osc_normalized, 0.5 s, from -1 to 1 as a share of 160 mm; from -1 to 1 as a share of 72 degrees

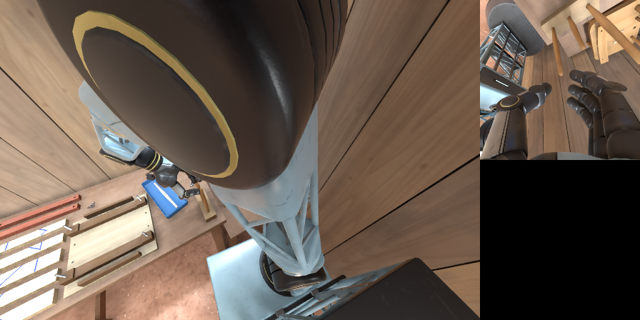R 415 201 629, -7 -54 -84, 92 -37 16, 30, tips 0 -28 176, 30 26 178, 0 26 178, -30 26 178. Camera 14 174 1161, 63 -25 -73, -37 -93 0

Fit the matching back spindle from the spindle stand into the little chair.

[0.007, -0.026, -0.089, 0.000, 0.000, 0.000, 0.60, 0.000, 0.000, 0.000, 0.000, 0.000, 0.000, 0.000, 0.000, 0.000, 0.000, 0.000, 0.000]
